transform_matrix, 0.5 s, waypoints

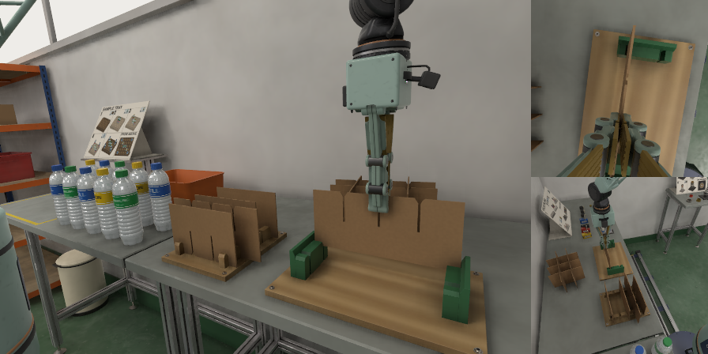R 498 -710 159, 0 0 -100, -100 -1 0, 2. Camera -53 -844 325, 80 56 -20, 56 -83 -7
matrix: 0.008 -1.000 -0.001 0.498 -1.000 -0.008 0.001 -0.710 -0.001 0.001 -1.000 0.159; gripper: 0.002

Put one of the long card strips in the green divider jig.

matrix: 0.009 -1.000 0.001 0.498 -1.000 -0.009 0.000 -0.710 0.000 -0.001 -1.000 0.128; gripper: 0.000
